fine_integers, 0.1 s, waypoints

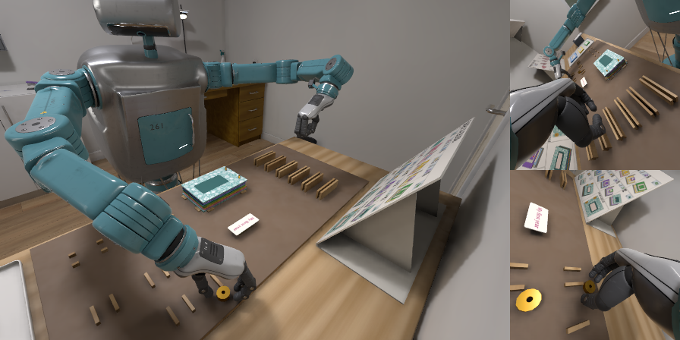R 730 -206 826, 0 0 -100, 65 76 0, 35, tips 15 22 124, 24 72 126, 6 72 126. L 572 257 942, 0 0 -100, -1 100 0, 2, tips 18 -35 106, 18 -59 108, 6 -44 74. Base. Camera 932 -350 1230, -59 62 -52, 71 70 4
73005,-20631,82646,-10953,-29390,-7,3548,1540,2171,12393,2356,7242,12553,595,7195,12562,57189,25704,94212,-145,31377,37,186,1766,-3467,10587,1827,-5949,10769,638,-4357,7407,0,0,0

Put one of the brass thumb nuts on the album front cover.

73019,-20629,82406,-11057,-29314,119,3053,1540,2471,12493,2356,6842,12553,595,6745,12562,57266,25755,94223,-34,31418,31,107,1755,-3462,10587,1816,-5968,10777,582,-4359,7444,0,45,-2
